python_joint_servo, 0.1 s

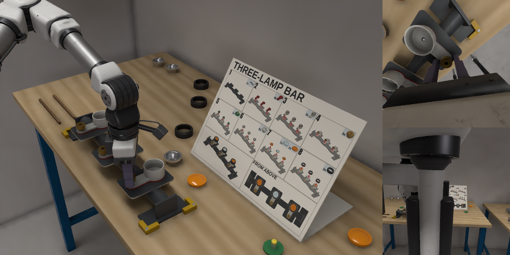R joints -48 108 99 135 82 69 -51, 560 -111 86, -1 -3 -100, -54 -84 3, 36. Torso joints 684. Base. Camera 233 -810 711, 50 68 -54, 80 -59 -1
arm.servo_j([-0.843, 1.893, 1.727, 2.365, 1.436, 1.203, -0.897])
arm.gripper.move(0.036)
torso.move(0.684)
base.move(0.000, 0.000, 0.000)

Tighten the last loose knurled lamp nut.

arm.servo_j([-0.845, 1.882, 1.720, 2.361, 1.434, 1.215, -1.373])
torso.move(0.683)
